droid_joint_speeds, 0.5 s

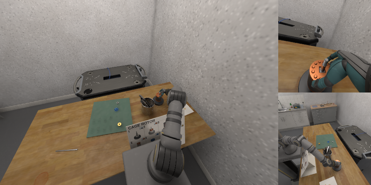R joints 35 63 -6 69 -105 -34 119, 593 -269 111, 21 42 -89, 90 -44 0, 43, tips 14 3 105, 12 79 106, 6 38 52. Torso joints 592. Base. Camera 18 133 816, 67 -21 -71, -30 -95 0

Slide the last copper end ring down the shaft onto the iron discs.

[0.00, 0.01, 0.00, -0.01, 0.00, 0.00, 0.00, 0.38, -0.003, -0.064, 0.004, -0.003, 0.059, 0.001, 0.000, 0.000, 0.002, 0.000, 0.000, 0.000, 0.000]
